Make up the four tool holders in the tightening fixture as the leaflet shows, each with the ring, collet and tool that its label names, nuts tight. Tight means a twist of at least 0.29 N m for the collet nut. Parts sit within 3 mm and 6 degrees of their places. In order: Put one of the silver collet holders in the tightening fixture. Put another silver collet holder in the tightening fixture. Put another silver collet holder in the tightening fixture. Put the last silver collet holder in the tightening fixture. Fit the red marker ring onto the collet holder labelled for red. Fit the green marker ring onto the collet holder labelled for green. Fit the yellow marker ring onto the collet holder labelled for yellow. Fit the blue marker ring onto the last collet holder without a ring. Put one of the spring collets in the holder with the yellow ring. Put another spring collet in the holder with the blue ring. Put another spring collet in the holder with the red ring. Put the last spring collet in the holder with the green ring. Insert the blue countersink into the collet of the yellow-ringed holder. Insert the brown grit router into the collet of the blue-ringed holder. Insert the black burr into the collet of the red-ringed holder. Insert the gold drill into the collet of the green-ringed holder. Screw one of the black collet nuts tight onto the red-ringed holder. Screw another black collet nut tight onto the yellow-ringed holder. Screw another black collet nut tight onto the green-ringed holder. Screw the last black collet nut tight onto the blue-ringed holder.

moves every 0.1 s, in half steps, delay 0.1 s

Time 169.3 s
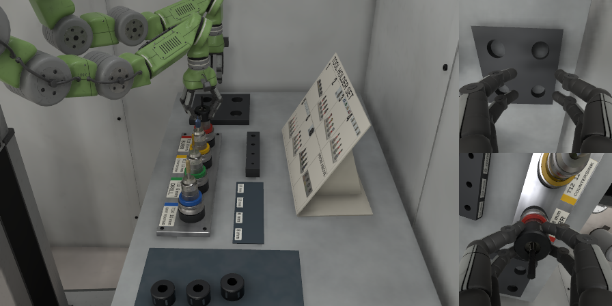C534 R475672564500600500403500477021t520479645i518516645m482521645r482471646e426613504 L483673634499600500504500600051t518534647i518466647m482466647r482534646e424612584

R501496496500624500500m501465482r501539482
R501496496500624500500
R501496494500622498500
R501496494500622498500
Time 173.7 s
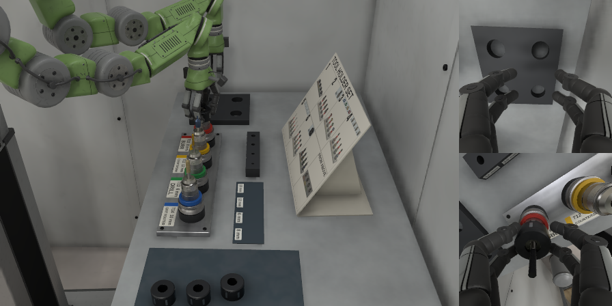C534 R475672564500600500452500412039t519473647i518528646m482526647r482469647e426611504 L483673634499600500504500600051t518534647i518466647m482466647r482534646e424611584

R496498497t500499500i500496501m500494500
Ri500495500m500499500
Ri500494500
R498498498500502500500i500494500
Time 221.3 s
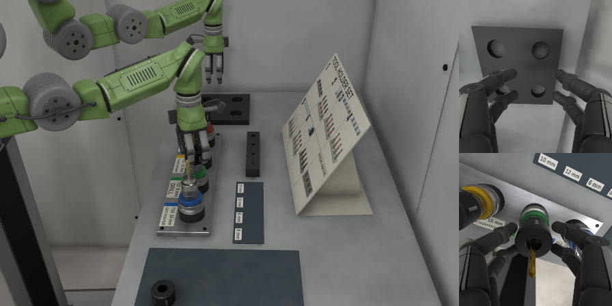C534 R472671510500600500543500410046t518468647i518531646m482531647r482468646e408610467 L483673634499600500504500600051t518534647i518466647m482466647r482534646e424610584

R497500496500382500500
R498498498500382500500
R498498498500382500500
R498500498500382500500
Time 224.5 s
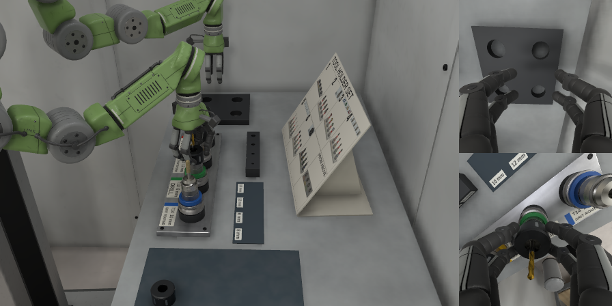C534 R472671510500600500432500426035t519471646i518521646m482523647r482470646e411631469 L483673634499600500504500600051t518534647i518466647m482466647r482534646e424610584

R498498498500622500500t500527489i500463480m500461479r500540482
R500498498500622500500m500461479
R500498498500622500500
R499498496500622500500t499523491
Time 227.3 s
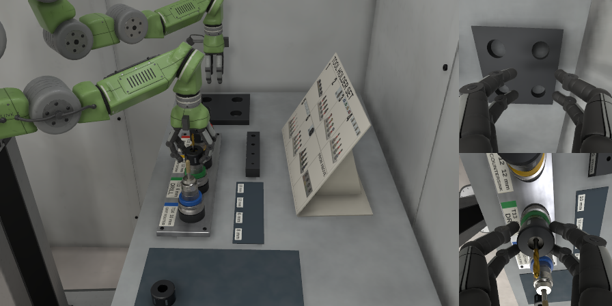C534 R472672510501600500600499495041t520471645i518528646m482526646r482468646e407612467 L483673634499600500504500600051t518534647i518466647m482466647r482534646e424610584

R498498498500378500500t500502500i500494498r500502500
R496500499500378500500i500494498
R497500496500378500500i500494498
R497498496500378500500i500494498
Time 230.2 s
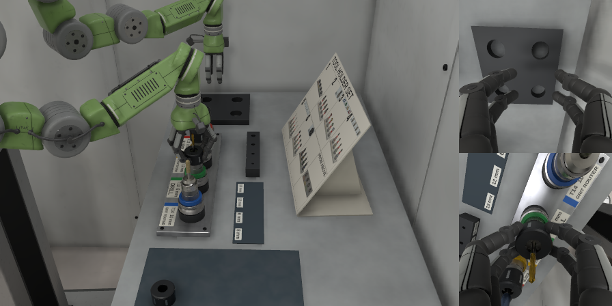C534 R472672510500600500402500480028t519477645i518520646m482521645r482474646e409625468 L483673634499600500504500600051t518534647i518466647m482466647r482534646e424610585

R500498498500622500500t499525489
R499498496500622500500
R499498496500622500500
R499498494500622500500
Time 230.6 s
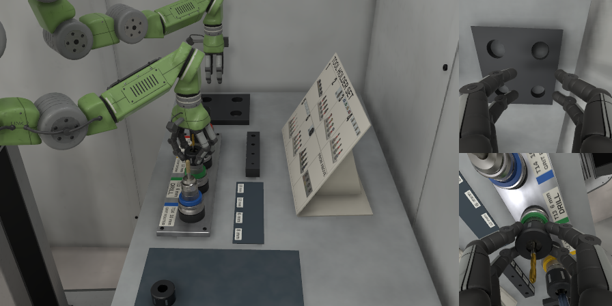C534 R472672510500600500423500563028t519477645i518520645m482521645r482474646e408620468 L483673634499600500504500600051t518534647i518466647m482466647r482534646e424610585

R499498494500622498500
R499498494500622498500
R497498496500622500500
R497498494500622500500
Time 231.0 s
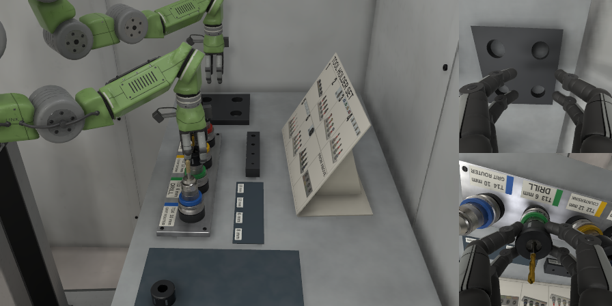C534 R472672510500600500490500599028t519477645i518520645m482521645r482474646e408617467 L483673634499600500504500600051t518534647i518466647m482466647r482534646e424610584

R497498494498622500500
R497498494498622500500
R495498495500622500500
R495498495500622500500
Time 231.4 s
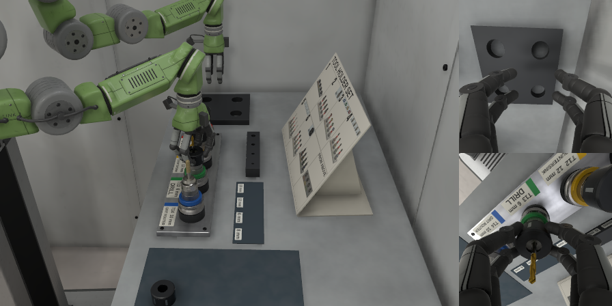C534 R473672510500600500571500570028t519477645i518520645m482521645r482474646e408612467 L483673634499600500504500600051t518534647i518466647m482466647r482534646e424610584

R495498495498622500500
R495498495498622500500
R495498495500622500500
R493498495500622500500t499524490i501465482m501467484r501534485
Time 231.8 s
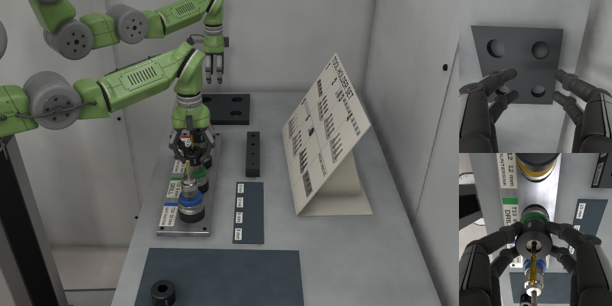C534 R473672510501600500599499489028t519477645i518520645m482521645r482474646e407609467 L483673634499600500504500600051t518534647i518466647m482466647r482534646e424610584

R494498497500596502500t499512496i500482493m500483494r500517494
R496498497500554502500t500499500i500499500m500500501r500500501
R496498497500522500500i500501500m500501500r500499500
Rt500499500i500501500m500501500r500499500e507554505
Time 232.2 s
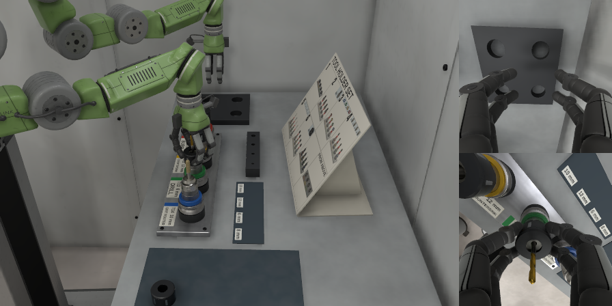C534 R473672510500600500569500428031t519475646i518522646m482523646r482473647e407609467 L483673634499600500504500600051t518534647i518466647m482466647r482534646e424610584

R496500499500470500500t500499500i500501500m500501499r500499499
R496500499498420502500t500497500i500502500m500502500r500497500
R497500496498388500500t499495500i500507500m500507500r500496500
R498500498500378500500t499495500i500506499r500497500
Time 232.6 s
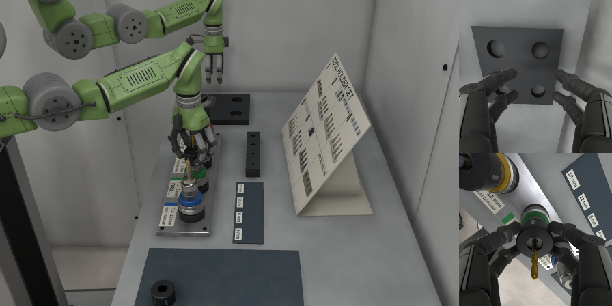C534 R473672510500600500585500447038t520472646i518527647m482525646r482471646e408610467 L483673634499600500504500600051t518534647i518466647m482466647r482534646e424610584

R496498499500378500500t499498501i500506500
R498498498500378500500i500502500
R497500496500378500500
R500498498500378500500m500500501r500500501
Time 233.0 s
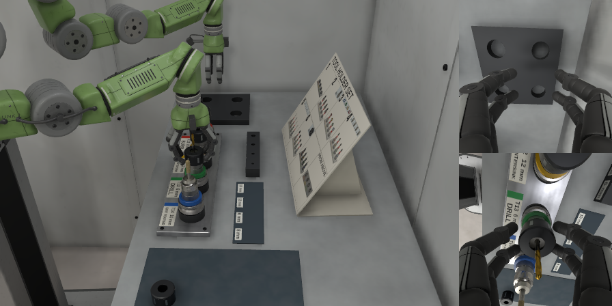C534 R472672510501600500594500533048t518469647i518532646m482531646r482469646e407614467 L483673634499600500504500600051t518534647i518466647m482466647r482534646e424610584

R500498498500378500500
R498498498500380500500i500499500
R498500498500380500500
R498500498498378500500
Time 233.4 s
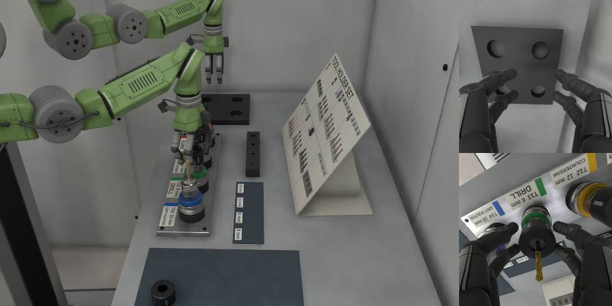C534 R472672510500600500534500594047t518469647i518532646m482531647r482468647e408617467 L483673634499600500504500600051t518534647i518466647m482466647r482534646e424610585

R498498498498378500500
R498498498500378500500
R498498498500378500500
R497498496500378500500
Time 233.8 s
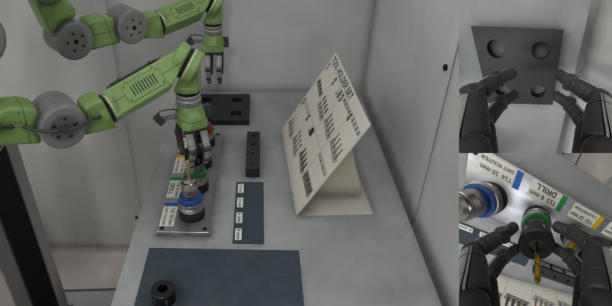C534 R472672510500600500448500586046t518469647i518531646m482531647r482469647e408621468 L483673634499600500504500600051t518534647i518466647m482466647r482534646e424610585

R498498498500378500500
R498500498500378500500
R498500498500378500500
R498498498500380500500t500501500m500499500r500501500
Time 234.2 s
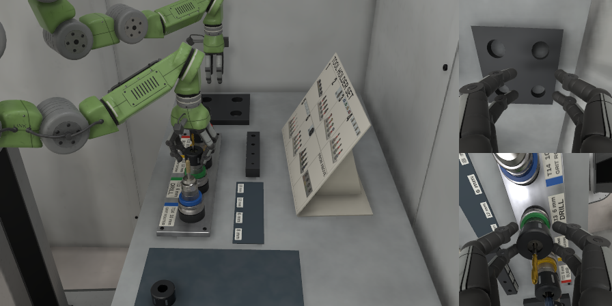C534 R472672510500600500401500513046t518469647i518531646m482531647r482469647e409625468 L483673634499600500504500600051t518534647i518466647m482466647r482534646e424610584

R498498498500380500500t500506500i500496501m500494500r500506500
R498498498500378500500
R497500496500408500500t500506500i500495500m500494500r500506500
R497500496500458500500t500500499i500494500m500494500r500501500
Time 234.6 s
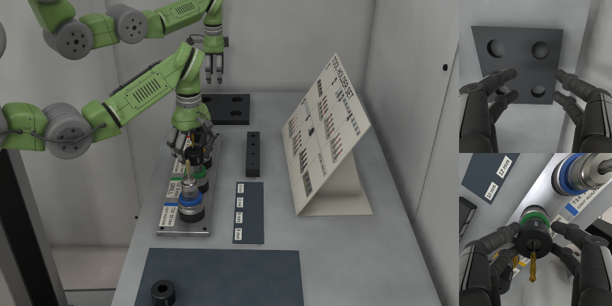C534 R472672510500600500427500431040t518473647i518529647m482527647r482472647e410628469 L483673634499600500504500600051t518534647i518466647m482466647r482534646e424610584

Ri500494500m500498500e504528503
R496498497500500500500i500494500
Ri500494499m500500499r500501499e504522503
Ri500498499m500497499r500504499
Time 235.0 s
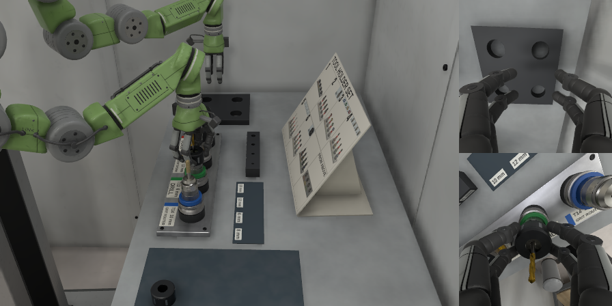C534 R472672510500600500442499419035t519472646i518523647m482524647r482471647e410631469 L483673634499600500504500600051t518534647i518466647m482466647r482534646e424610584

Rt500513497i500483494m500481494r500520494
Rt500523492i500469486m500467486r500535486
R498498498t500529488i500461479m500461479r500542480
Rt499521492i500471486m500470486r500533487
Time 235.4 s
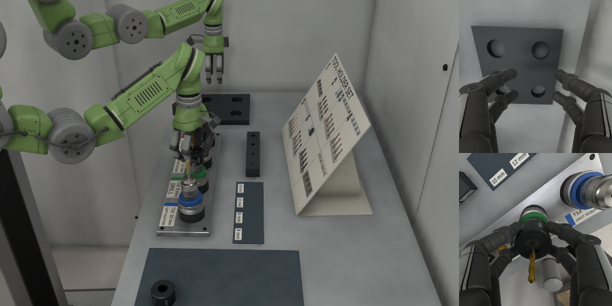C534 R472672510500600500441499419030t519474646i518520646m482521646r482473647e410631469 L483673634499600500504500600051t518534647i518466647m482466647r482534646e424610584

R498496498t499521492i500470485m500470485r500533486
Rt499523491i500466483m500466483r500537484
Rt499522492i500468485m500469485r500534486
Rt499518494i500473488m500473488r500529489
Rt499521492i500469485m500470485r500533486
R498496498502510498500t499525490i500464481m500465481r500538482
R498496498502548498500t499523491i500467483m500467483r500536484e502500500
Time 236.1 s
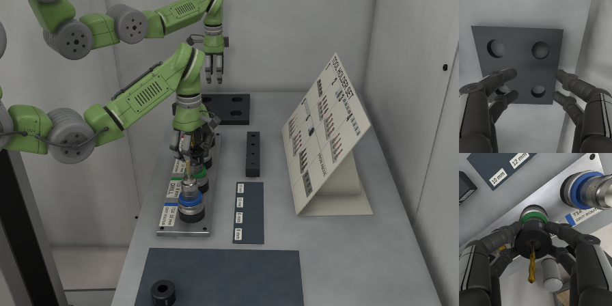C534 R472672510500600500441499419029t520475646i518520646m482520646r482474646e410631469 L483673634499600500504500600051t518534647i518466647m482466647r482534646e424610584

R498496498500586500500t499520492i500470485m500471486r500532486
R500496498500604500500i500471486m500472487r500531487
R499496496500608500500t498522491i500468484m500468484r500535485
R499496496500608500500t498525490i501464481m501465482r501538482
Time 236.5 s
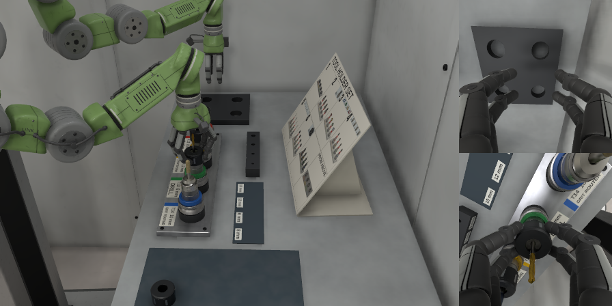C534 R472672510500600500405500468029t520475646i518520646m482520646r482474646e410629469 L483673634499600500504500600051t518534647i518466647m482466647r482534646e424610584

R499496496500608498500t499526489i501463480m501463480r501540481
R499496496500608498500r501540481
R499496496500608500500m501463480r501540481
R499496494500608500500
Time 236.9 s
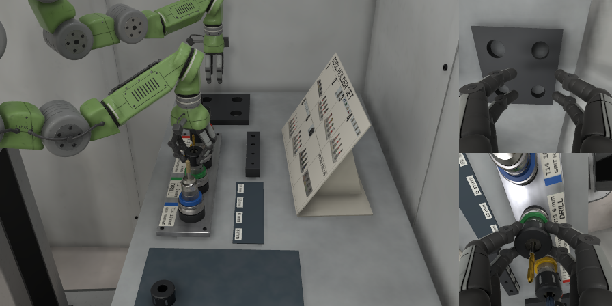C534 R472672510500600500407500536028t520476646i518520646m482520646r482474646e409626468 L483673634499600500504500600051t518534647i518466647m482466647r482534646e424610584

R499496494500608498500e500488500
R499496494500608498500
R497496494498608500500
R497496494498608500500
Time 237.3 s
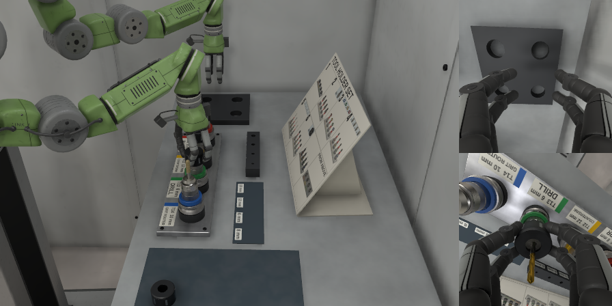C534 R472672510500600501459499591028t520476646i518520646m482520646r482474646e408623468 L483673634499600500504500600051t518534647i518466647m482466647r482534646e424610584

R497496494498608500500
R497496492498608500500
R495496493498604500500
R495496495498594500500
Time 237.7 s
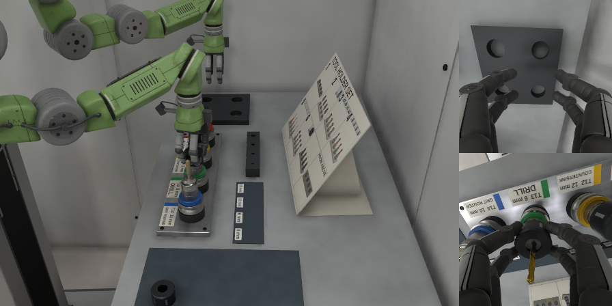C534 R473672510500600501536500593028t520476646i518520646m482520646r482475646e408618467 L483673634499600500504500600051t518534647i518466647m482466647r482534646e424610584

R495496495500582500500t498525489i501463480m501463480r501539481
R495496495500576500500i501463480m501463480r501539481
R495496495498574500500i501463480m501463480r501539481
R495496495498574500500i501463480m501463480r501539481
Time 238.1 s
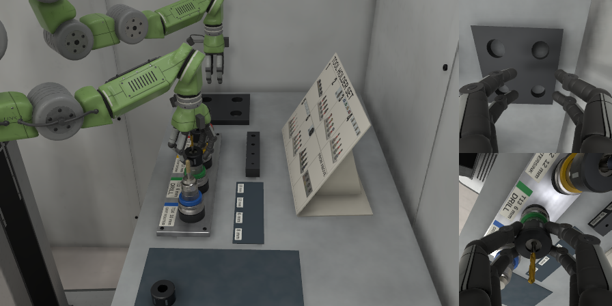C534 R473672510501600501584499554028t520476646i518520646m482520646r482475646e407615467 L483673634499600500504500600051t518534647i518466647m482466647r482534646e424610584

R493496495498576502500i501463480m501463480r501539481
R493496495500576502500i501463480m501463480r501539481
R495496495500574500500i501463480m501463480r502539481
R496496497498574500500i502463480m502463480r502539481
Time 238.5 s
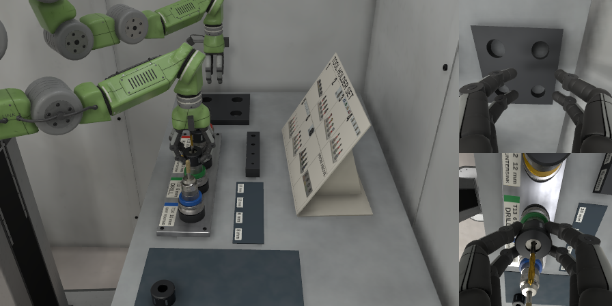C534 R473672510501600501600499495028t520476646i518520646m482520646r482475646e407611467 L483673634499600500504500600051t518534647i518466647m482466647r482534646e424610584

R494496497498576502500i502463480m502463480r502539481
R496496497500576502500i502463480m502463480r502539481
R496496497500576500500i502463480m502463480r502539481
R496496497500578500500i502463480m502463480r502539481
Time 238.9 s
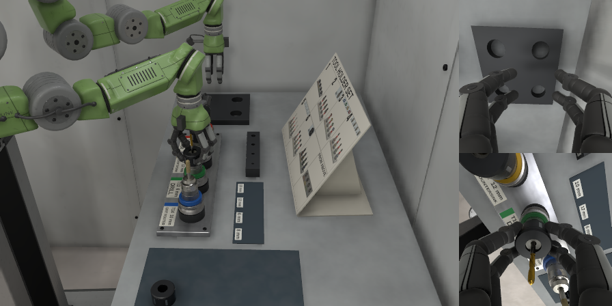C534 R473672510500600500587500450028t519476646i518520646m482520646r482475646e407610467 L483673634499600500504500600051t518534647i518466647m482466647r482534646e424610584

R496496497500574500500i502463480m502463480r502539481
R496498499500558500500t499527488i502463480m502463480r502537482
R498498498500484500500i502463480m502462480r502537482
Ri502462480m502463480r502535483
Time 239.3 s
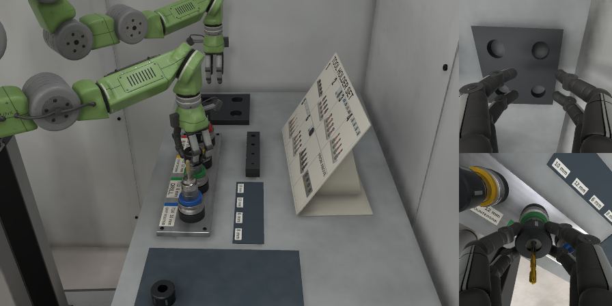C534 R473672510501600500555499416031t518474646i518521646m482520646r482476646e407610467 L483673634499600500504500600051t518534647i518466647m482466647r482534646e424610584

Ri502461479m502464481r502535483
Ri502461479m502465481r502536483
Ri502461479m502465481r502535483
Rt499519494i501473489m501475490r501524491
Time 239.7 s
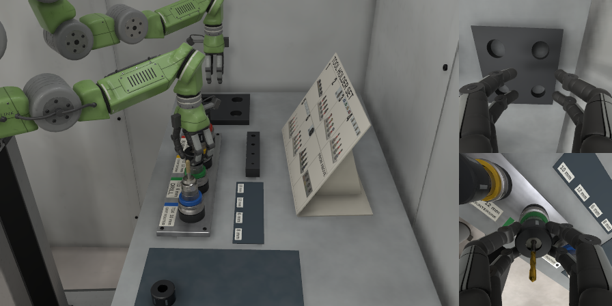C534 R473672510501600500567499425031t519474646i518521646m482519646r482476646e407610467 L483673634499600500504500600051t518534647i518466647m482466647r482534646e424610584

Rt500504499i500493499m500494499r500506499
R496496497t500499500i500501500m500501500r500499500
R496496497t500499500m500501500r500499500
R496490497t500501499i500499499m500499499r500501499
R498472498t500500499i500499499m500499499r500501499
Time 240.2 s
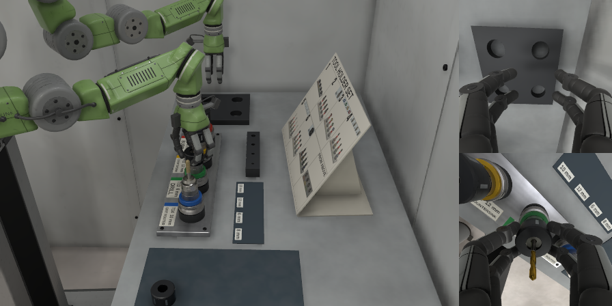C534 R473672510501600500567499425036t520472646i518524647m482522647r482474647e407610467 L483673634499600500504500600051t518534647i518466647m482466647r482534646e424610584

R498446498t500496500i500503500m500504500r500496500
R498418498t499491500i500510499m500514500r500490500
R497406496t499492500
R498408498500500502500t499497500i500507499m500509500r500495500
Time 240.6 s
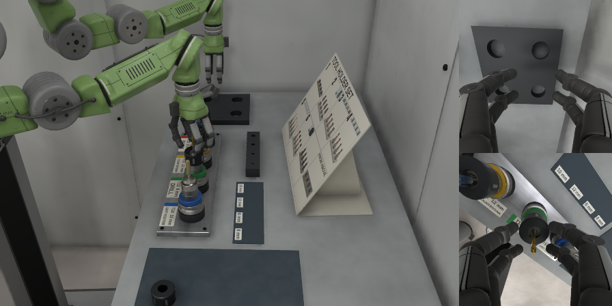C534 R472662510501600500567499425044t519468646i518528647m482526646r482471646e408609467 L483673634499600500504500600051t518534647i518466647m482466647r482534646e424610584

R503424494500498502500t500502500i500502500m500502500
R513452480500490502500
R525478462500478502500
R542502436498464500500
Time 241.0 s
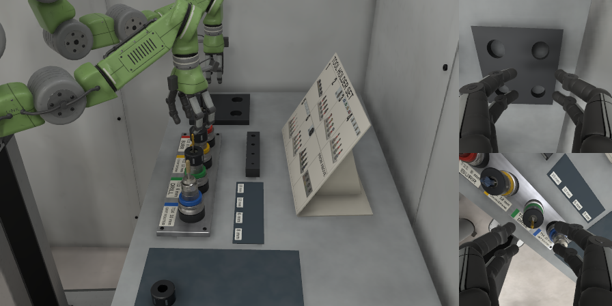C534 R474646508501600501569500428053t519466646i518534646m482534646r482466646e411607468 L483673634499600500504500600051t518534647i518466647m482466647r482534646e424610585

R553520414498450500500
R557532398500438500500
R552540388500432500500
R541544384500426498500
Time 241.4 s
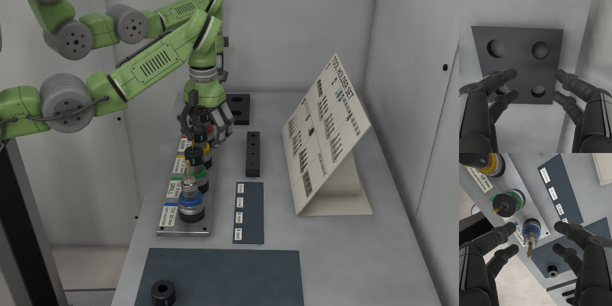C534 R484650492499600500589501455052t519466646i518534646m482534646r482466646e416611465 L483673634499600500504500600051t518534647i518466647m482466647r482534646e424610584

R527546381500422498500e503528461
R510548380500420498500e489524461
R494548380500420498500
R476552380498418498500
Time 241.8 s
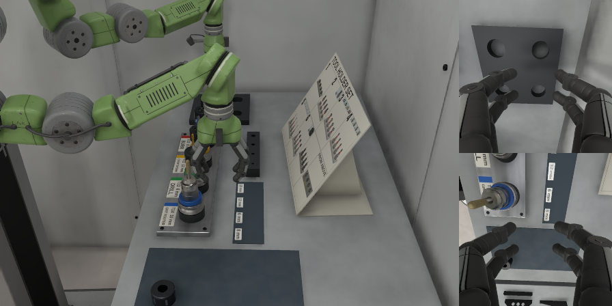C534 R491659467499600501600501510052t519466646i518534646m482534646r482466646e418618457 L483673634499600500504500600051t518534647i518466647m482466647r482534646e424609585

R460548384498418498500
R443550391498422498500
R432550398500426498500
R421552406498430500500
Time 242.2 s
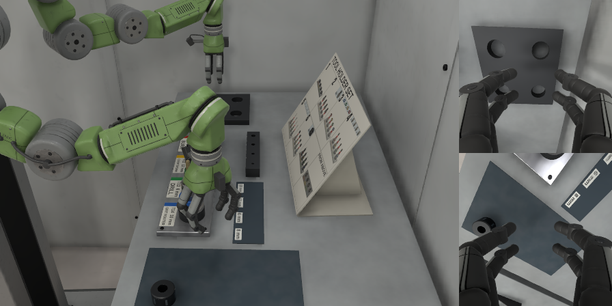C534 R484670443500600501578500563052t519466646i518534646m482534646r482466646e410629450 L483673634499600500504500600051t518534647i518466647m482466647r482534646e424610585

R416554414498434500500
R416556429498442500500
R426556443498454500500
R449552462498470500500
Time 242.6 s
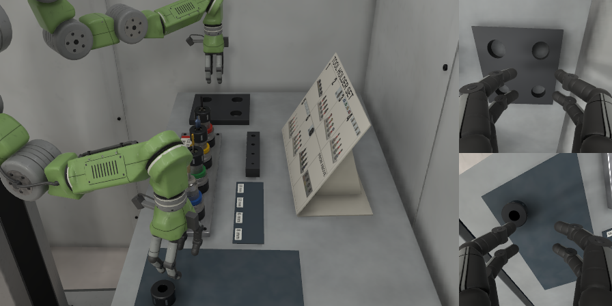C534 R468681425501600501540499592052t519466646i518534646m482534646r482466646e397639448 L483673634499600500504500600051t518534647i518466647m482466647r482534646e424610585

R473542479498484500500
R489522491
hold
hold
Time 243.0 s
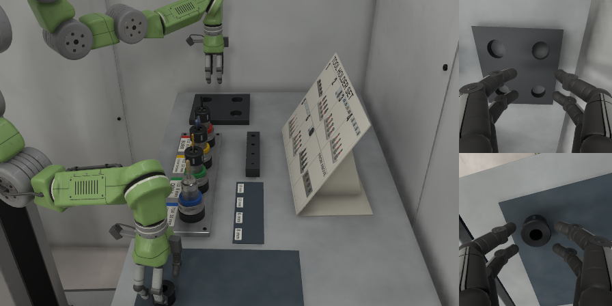C534 R460690420500600501526499597052t519466646i518534646m482534646r482466646e391643450 L483673634499600500504500600051t518534647i518466647m482466647r482534646e424610585

hold
R498512500
R500524500t500502500i500497500m500498500r500502500
R500530500t500508500i500492500m500492500r500508500
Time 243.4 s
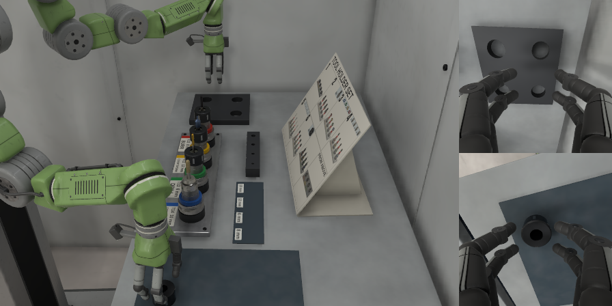C534 R460691420500600500526500597052t519466646i518534646m482534646r482466646e391643450 L483673634499600500504500600051t518534647i518466647m482466647r482534646e424610585

R500528500t500511500i500488500m500488500r500512500
R500518500t500501500i500498500m500499500r500501500
Rt500507498i500488497m500488497r500511497
Rt500517494i500475490m500475490r500525491
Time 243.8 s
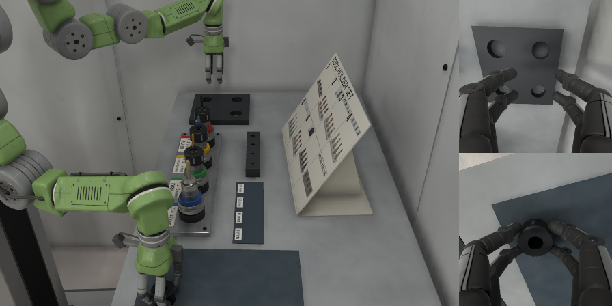C534 R461696420500600500526500597038t519473646i518527647m482527646r482473646e391645450 L483673634499600500504500600051t518534647i518466647m482466647r482534646e424610585

R498500498t500520494i500471489m500471489r500529490
Ri500474490m500475490r500526490
hold
hold
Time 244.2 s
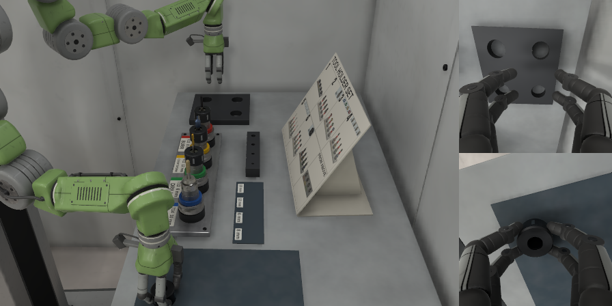C534 R461696420500600500526500597031t519476645i518523645m482523645r482477645e390645450 L483673634499600500504500600051t518534647i518466647m482466647r482534646e424610585

R498480500500498500500
R500456500
R507426505500492500500t499519493i500472489m500473489r500527489
R514406512500480500500t499521491i500469486m500470487r500530487
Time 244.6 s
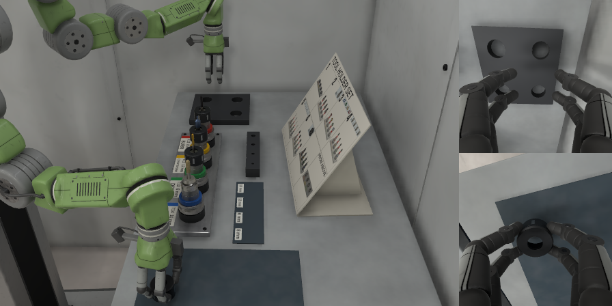C534 R461691420500600500525500597031t519476646i518523645m482523645r482477645e391644450 L483673634499600500504500600051t518534647i518466647m482466647r482534646e424610585

R532394526500460500500t499524490i500466484m500467485r500533485e537444491
R546394540500440502500t499525489i500465483m500465483r500535483
R556402555500418500500
R555418567502404500500m500466484r500534484
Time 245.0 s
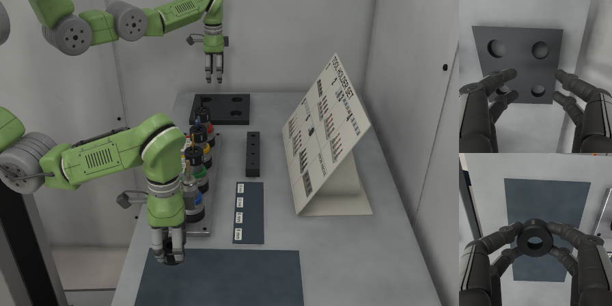C534 R469669427500600499491501600030t519476645i518523645m482522645r482477645e398634448 L483673634499600500504500600051t518534647i518466647m482466647r482534646e424608585

R550432574502398500500t499524490
R541446577500396500500
R529458579500394500500
R519464580502394500500 Le502514500
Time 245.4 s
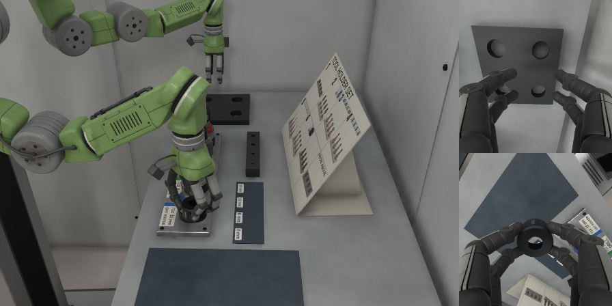C534 R479656443500600499425500566030t519477645i518523645m482522645r482477645e407623450 L483673634499600500504500600051t518534647i518466647m482466647r482534646e424609585

R507468582502396500500
R495470585502396500500
R483472587502394500500i500466484m500467485r500533485
R475478586502396498500
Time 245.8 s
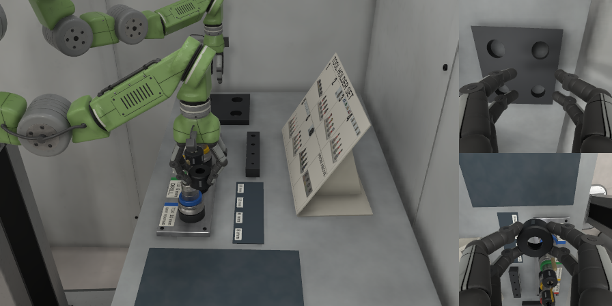C534 R480650461500600499400500495030t519477645i518523645m482522645r482477645e409616454 L483673634499600500504500600051t518534647i518466647m482466647r482534646e424610585

R476486564502424498500
R486494528502464500500
hold
hold
